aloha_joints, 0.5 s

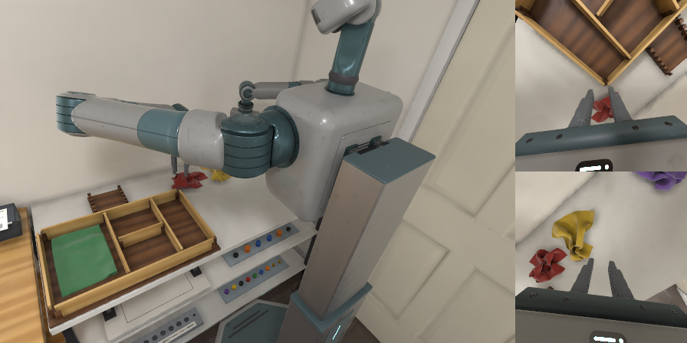R joints 77 34 -88 93 79 -85 -75, 638 -185 197, 0 0 -100, -71 -70 0, 34. L joints 85 37 -106 110 72 -71 38, 578 159 176, 12 -3 -99, 64 76 6, 34. Torso joints 871. Base. Camera -319 550 855, 62 -56 -56, -60 -79 12
[1.483, 0.638, -1.850, 1.923, 1.257, -1.231, 0.655, 0.27, 1.346, 0.601, -1.542, 1.626, 1.374, -1.483, -1.318, 0.27, 0.871, 0.000, 0.000, 0.000]

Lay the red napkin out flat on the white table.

[1.451, 0.304, -1.812, 1.458, 1.457, -1.270, 0.420, 0.27, 1.349, 0.603, -1.540, 1.630, 1.376, -1.485, -1.316, 0.27, 0.869, 0.000, 0.000, 0.000]
